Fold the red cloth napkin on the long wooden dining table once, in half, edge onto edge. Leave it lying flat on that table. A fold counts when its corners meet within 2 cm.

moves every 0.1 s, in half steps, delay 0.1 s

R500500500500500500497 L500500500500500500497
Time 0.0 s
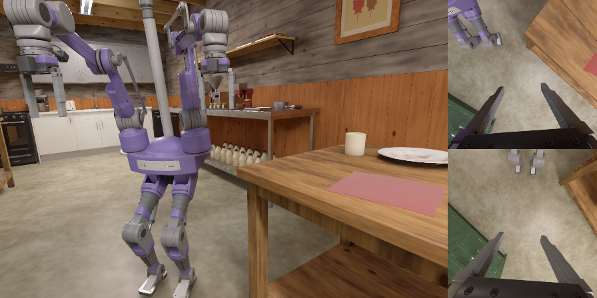C512 R386509409500600500597500476080e379460510 L496510440500600500597500476080e458439537

R508500503498496500500 L506500499500498500500
R519500510496490498500 L518500498498496500500
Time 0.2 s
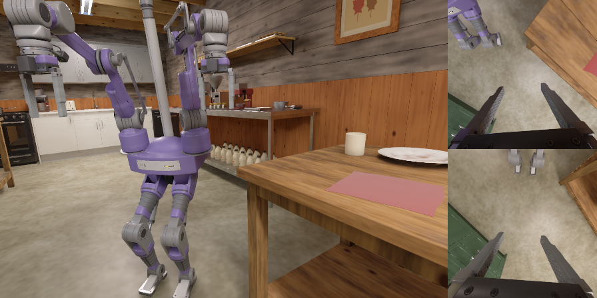C512 R386509409500600500597500476078e379460510 L496510440500600500597500476078e458439537

R540500520494480495500 L541502496498492500500
R566502530490468495500 L563504494498486500500
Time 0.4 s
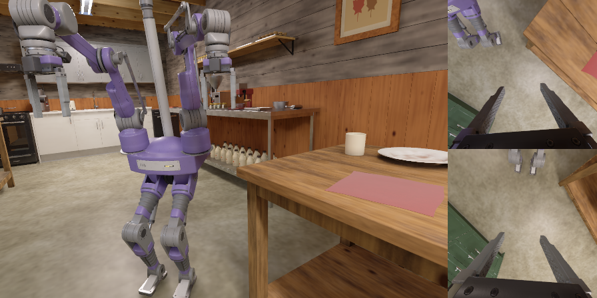C512 R389510410501600498598499481077e379458512 L499510439500600499598500478077e459439536

R587504540487458493500 L581508489496480498500
R600504545483452490500 L593512488494478497500
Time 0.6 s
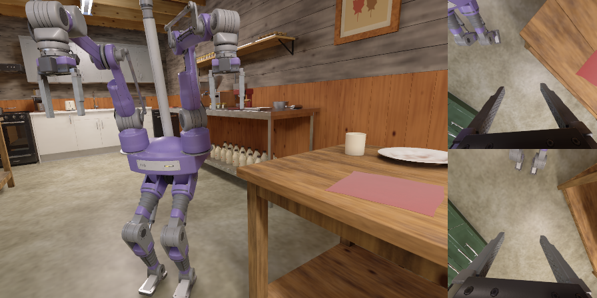C512 R397510414504600494600496495077e380454518 L506511438500600499599500484077e460439533

R606506550483448490500 L599514489494478497500
R608508550483446490500 L600518487496476498500
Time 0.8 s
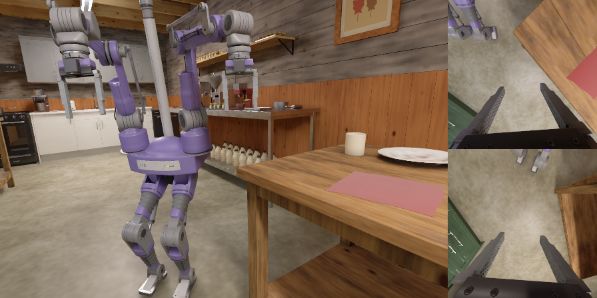C512 R409510419509599489599493515077e381449526 L517512437501600496600499493077e462440529

R608510550483446490500 L600522487496476498500
R608512552483448490500 L600524487494476497500
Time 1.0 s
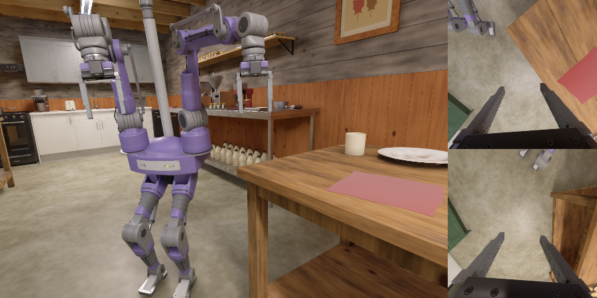C512 R420511424515598484593492535077e381446532 L528514436502600495600498502077e465441524

R608514552485448491500 L597528489494476497500
R608514552485446489500 L597530489494478497500
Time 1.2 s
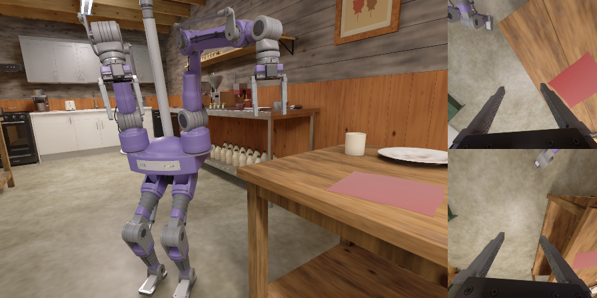C512 R432513430521596482584492554077e381444537 L539517434503600493599498511077e470443520

R608516552483446488500 L598534487494478497500
R608518552483448490500 L596536487496476500500
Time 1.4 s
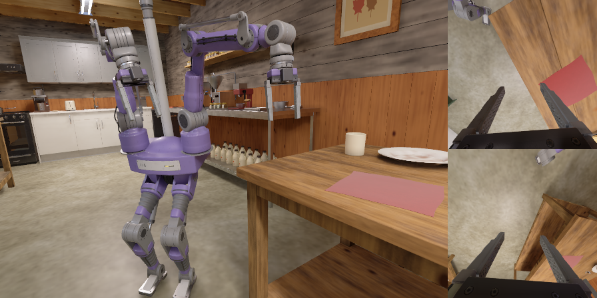C512 R444515436529594481571492570077e381443540 L550520433504600491598497520077e475445515

R606520554483448490500 L593540488496476500500
R606522554483448490500 L591544488494476497500
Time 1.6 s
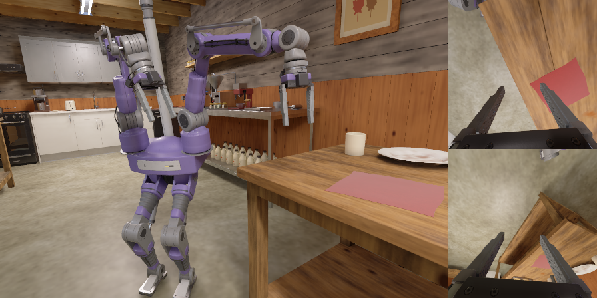C512 R456517441536591481555496583077e381442541 L560525432505599490596498529077e482448511

R606524554485446491500 L589548490494476497500
R604526554485446491500 L587552490494478497500
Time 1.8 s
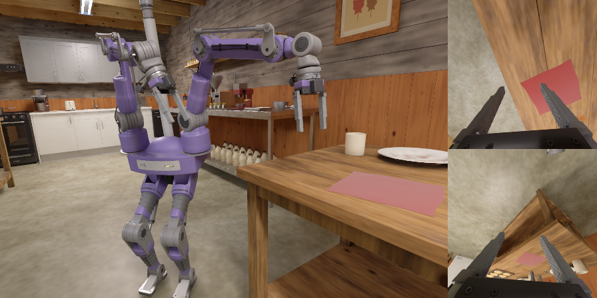C512 R468519447542589483537500593077e382442542 L570530430507599489593498537077e488451507

R604532554483446488500 L583556489494478497500
R602536553483448488500 L579562489496476498500
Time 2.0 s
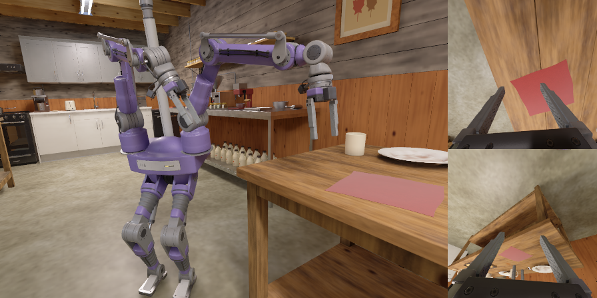C512 R479522453548586487517505598077e385443540 L580536429508599487589498545077e495456504

R598540553485448491500 L573570491496476498500
R596548551485446491500 L563578492494476497500
